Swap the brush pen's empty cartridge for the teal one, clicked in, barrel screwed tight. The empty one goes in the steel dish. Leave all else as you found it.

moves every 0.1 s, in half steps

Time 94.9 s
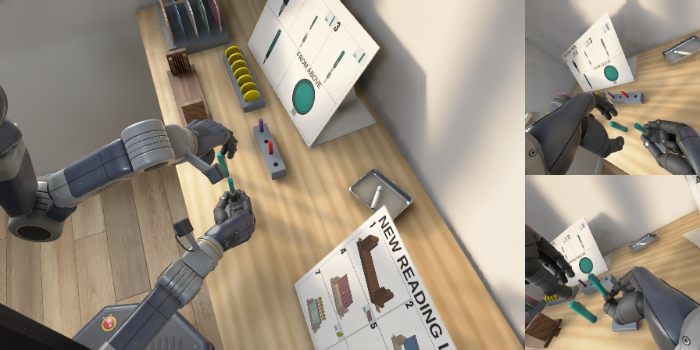C557 R472703366486535593599500515001t517535624i517559626m506545562r490543556l478542551e416670248 L466681375500600507445505417040t515481624i524426626m506426625r490460566l479461559e386672341

L481546579490516500500
L489542570492514499500
L494534552494510499500
L497520532497506500500
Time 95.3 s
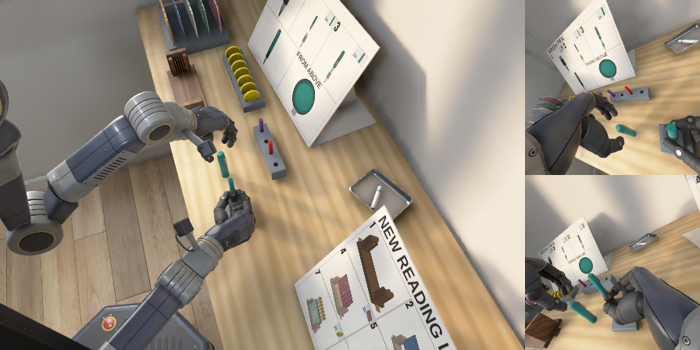C557 R472703366486535593599500515001t517535624i517559626m506545562r490543556l478542551e416670248 L464690389500600500437500422040t515481624i524426626m506426625r490460566l479461559e385671335

L496510515
L498504504
L497500500500500500500
hold
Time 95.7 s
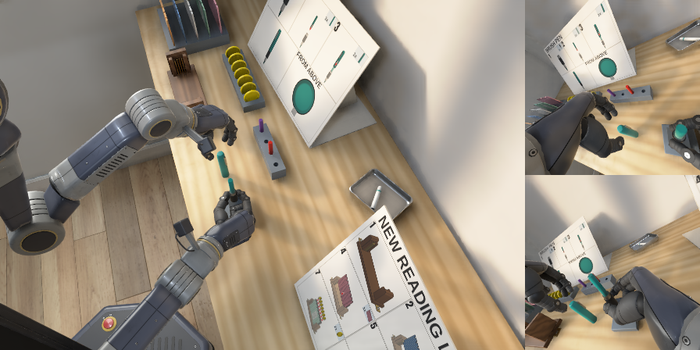C557 R472703366486535593599500515001t517535624i517559626m506545562r490543556l478542551e416670248 L464691391500600500437500423040t515481624i524426626m506426625r490460566l479461559e385671335

hold
hold
L498508497
L496522495
L496534498
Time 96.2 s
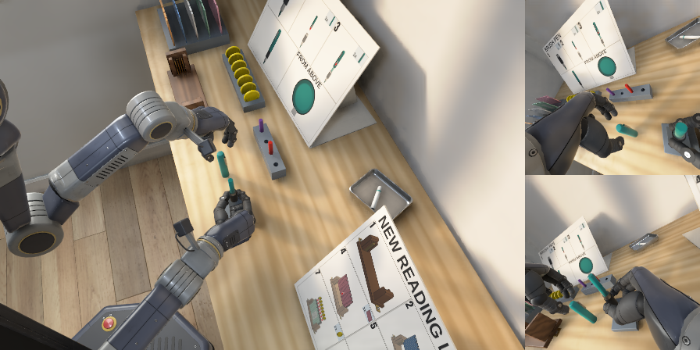C557 R472703366486535593599500515001t517535624i517559626m506545562r490543556l478542551e416670248 L464693391500600500437500423040t515481624i524426626m506426625r490460566l479461559e384671334

L496542498
L498546497
L499546496
L499540496
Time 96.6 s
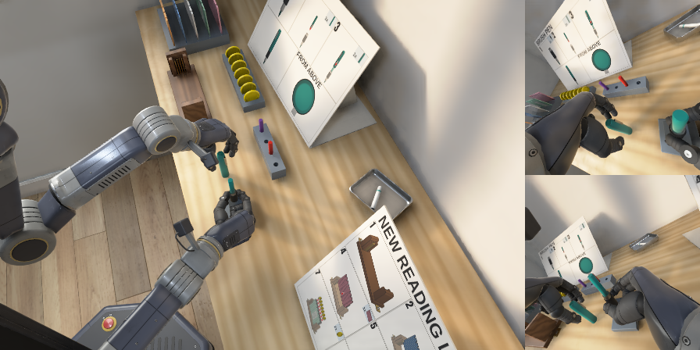C557 R472703366486535593599500515001t517535624i517559626m506545562r490543556l478542551e416670248 L464704391500600500437500423040t515481624i524426626m506426625r490460566l479461559e382670330

L499534496t500496500i500505500m500504500
L499524498t500488500i500512500m500512500
L499512498t500488500i500513500m500512500
L499504498t500489500i500506500m500511500
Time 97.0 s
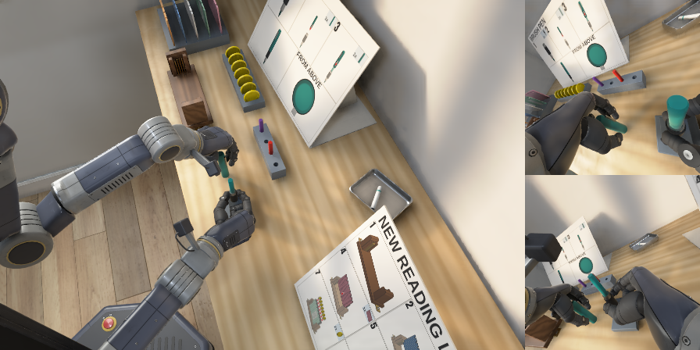C557 R472703366486535593599500515001t517535624i517559626m506545562r490543556l478542551e416670248 L464709391500600500437500423021t515471624i524436626m506435625r490460566l479461559e382670329

L499500498500498500500t500497500i500505500
L499498498t500498500
Li499502499m500501499
Lt501494498i499502498m500502498r500500498l500500499
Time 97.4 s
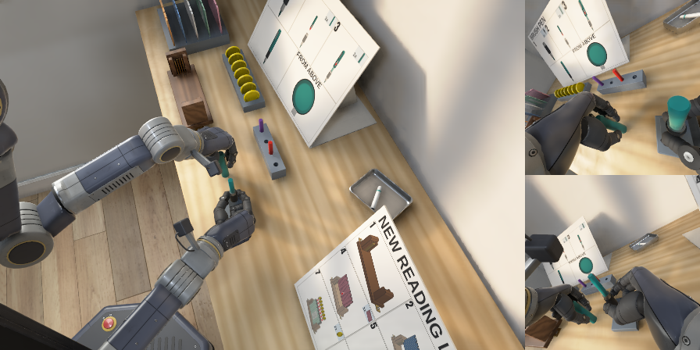C557 R472703366486535593599500515001t517535624i517559626m506545562r490543556l478542551e416670248 L464710391500600500437500422014t515469625i524440626m506441625r490460566l479461559e382670329

Lt501490497i499504498m500504498r500500497l501500497
hold
L499486496i499505499r500500497l501499497
L499472496r500500497
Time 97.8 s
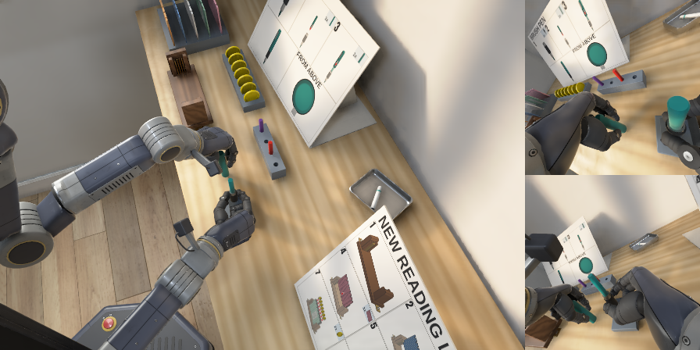C557 R472703366486535593599500515001t517535624i517559626m506545562r490543556l478542551e416670248 L464709390500600500437500422012t515467624i524439625m506441625r490460563l479460556e382670329

L499454498t500491498i499506499m500504499l500500498
L499436498r500500497l500500498
L499414498t500491497l500500498
Rt503526489i504473487 L499400498r500500497l500499498
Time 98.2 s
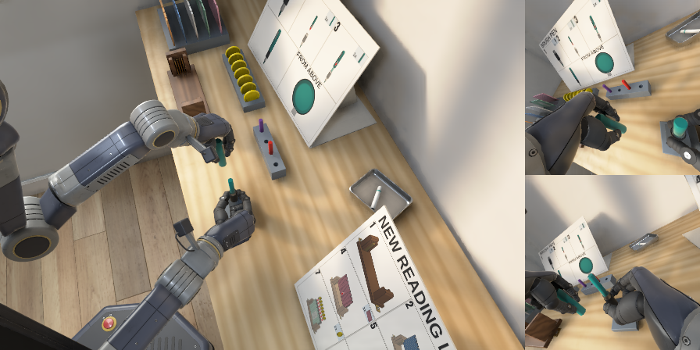C557 R472703366486535593599500515001t517535624i517559626m506545562r490543556l478542551e416670248 L464695391500600500437500422011t515467624i524440626m507441625r491460559l479460554e384671333

L501396492500498500500t501490497l500499498
L504400482501496502500m499505498r499499498
L508416467503490500500
L516438451504482502500e542496571
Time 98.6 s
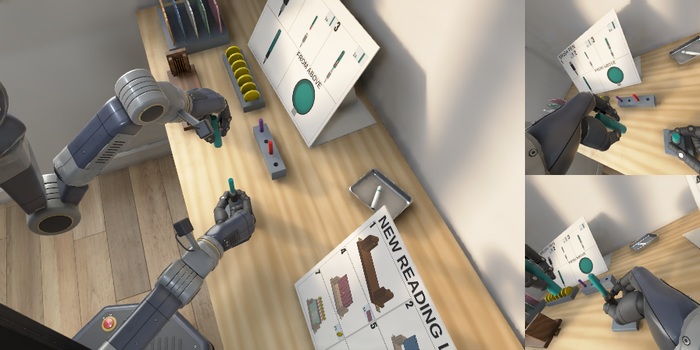C557 R472703366486535593599500515001t517535624i516558625m506545562r490543556l478542551e416670248 L465674387500600501441501420011t515466624i524440626m506441625r490459557l479459552e391672347

L525462429505474504500t501491497m500504498r500499499l500499499e550492568
L528480420507468502500e560490555
L521492435506476501500e553492528
L515498459503486500500r500498499e536498498
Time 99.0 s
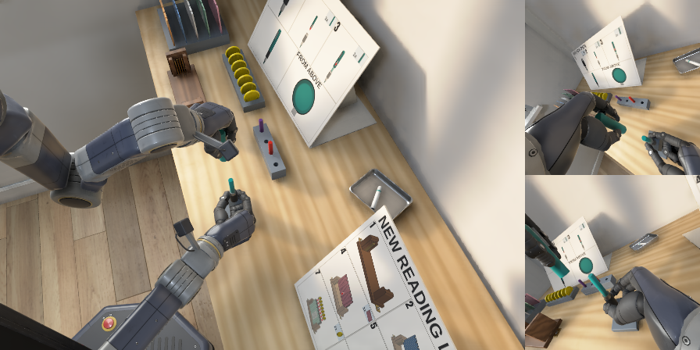C557 R472703366486534593599500515002t517535624i516558626m506545562r490543556l478542551e416670248 L470669373498600506457504410011t515466624i524440626m506442625r490458556l478458551e402670357

L510500470501490502500e525502469
L509500471501492502500e520502453
L507500472501492502500e513502450
L505506474501492502500e507500462
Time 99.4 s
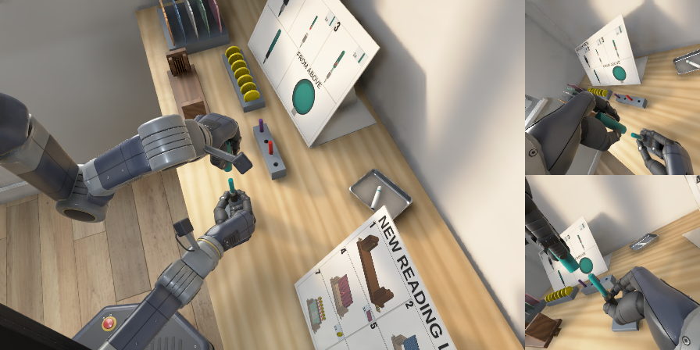C557 R472703366486534593599500515002t517535624i516559626m506545562r490543556l478542551e416670248 L473669367497600506464505407011t515466624i524440626m506442625r490457556l478458551e407671349

L502512476503494500500e499500478
L499514486503496500500
L498512491
L499506496
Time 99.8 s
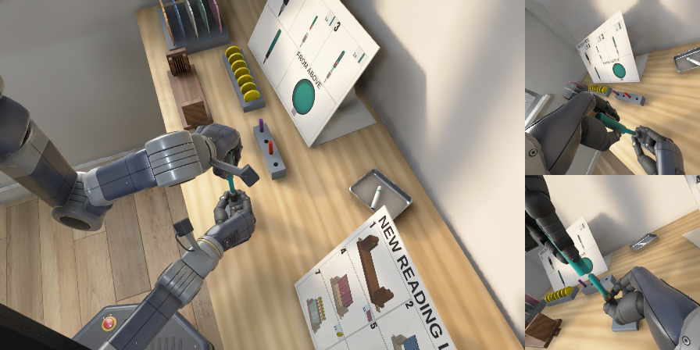C557 R472703366486534593599500515001t517535624i516559626m506545562r490543556l478542551e416670248 L473672364496600507467506406011t515466624i524440626m506442625r490457556l478458551e406671346

L499502496
hold
L499500496
hold
hold
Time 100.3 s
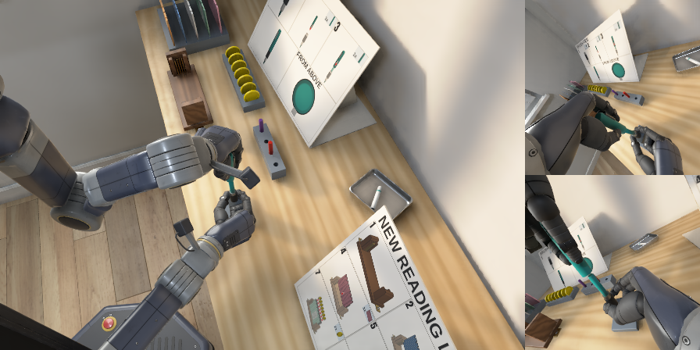C557 R472703366486534593599500515001t517535624i516558626m506545562r490543556l478542551e416670248 L473673364496600507467506406011t515466624i524440626m506442625r490457556l478458551e405671346

L498500497501500494500
L495502496500500490500
L495504496500500490500
L498508497500500493500
